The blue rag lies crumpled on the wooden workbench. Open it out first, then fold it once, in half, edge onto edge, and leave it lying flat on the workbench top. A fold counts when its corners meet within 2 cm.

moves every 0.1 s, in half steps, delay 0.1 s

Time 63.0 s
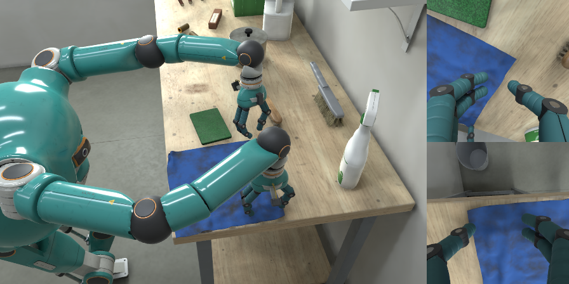C546 R528707388500600500401500487061t500462645i512540646m488541646e464661350 L524696448506599484584503554028t500523646i512478647m488478647e451651485

R528450495t500503501i500496501m500496501
R527466493t500507501i500491501m500492500
R517482495t500503501i500489501m500489500
Rt500505500i500494500
Rt500505500i500495500m500495500
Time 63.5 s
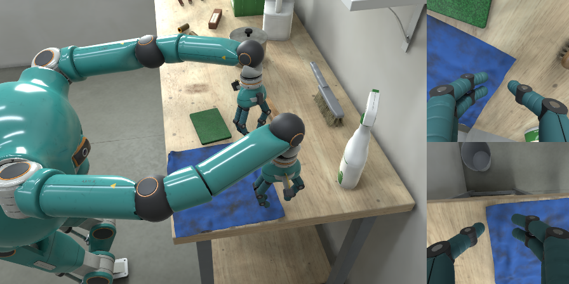C546 R533697387500600500401500487036t500473646i512526647m488526647e466656358 L524696448507599484584503554028t500523646i512478647m488478647e451651485

Rt500503499i500498499
R500502500t500503500i500497500m500499500 L501502502
R504512501t500504499i500497499m500496499 L503514503
R507524504t500501500i500499500m500499500 L508526506498498501500
R508532506498498501500t500503499i500497499m500497499 L508536508
